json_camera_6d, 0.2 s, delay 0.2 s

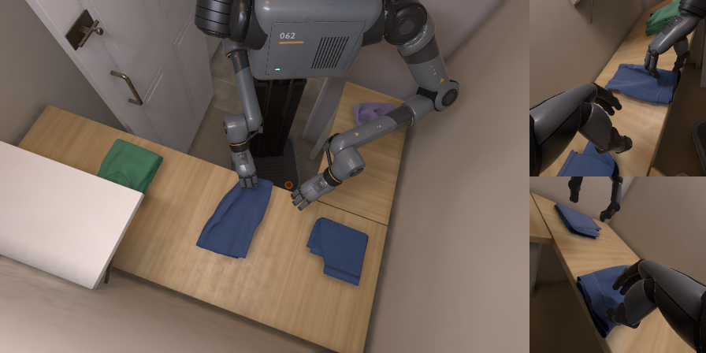R -56 6 1088, 2 49 87, 24 84 -48, 37, tips 17 20 123, 26 73 125, 6 74 125, -15 74 121. L 138 60 998, -11 30 95, 81 -52 26, 55, tips 17 -11 124, 27 -82 125, 6 -82 125, -16 -82 121. Base. Camera 1887, 8 -33 -94
{"right": {"position": [-0.056, 0.006, 1.088], "rotation": [0.971, -0.220, 0.099, 0.240, 0.843, -0.481], "gripper": 0.037, "thumb": [0.017, 0.020, 0.123], "index": [0.026, 0.073, 0.125], "middle": [0.006, 0.074, 0.125], "ring": [-0.015, 0.074, 0.121]}, "left": {"position": [0.138, 0.060, 0.998], "rotation": [-0.572, -0.798, 0.191, 0.814, -0.521, 0.258], "gripper": 0.055, "thumb": [0.017, -0.011, 0.124], "index": [0.027, -0.082, 0.125], "middle": [0.006, -0.082, 0.125], "ring": [-0.016, -0.082, 0.121]}, "base": [0.000, 0.000, 0.000]}

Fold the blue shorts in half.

{"right": {"position": [-0.032, -0.005, 1.104], "rotation": [0.976, -0.201, 0.080, 0.214, 0.838, -0.503], "gripper": 0.036, "thumb": [0.017, 0.020, 0.123], "index": [0.026, 0.073, 0.125], "middle": [0.006, 0.074, 0.125], "ring": [-0.015, 0.074, 0.121]}, "left": {"position": [0.152, 0.070, 0.991], "rotation": [-0.634, -0.753, 0.176, 0.766, -0.581, 0.274], "gripper": 0.059, "thumb": [0.017, -0.009, 0.124], "index": [0.027, -0.084, 0.125], "middle": [0.006, -0.084, 0.125], "ring": [-0.016, -0.084, 0.121]}, "base": [0.000, 0.000, 0.000]}
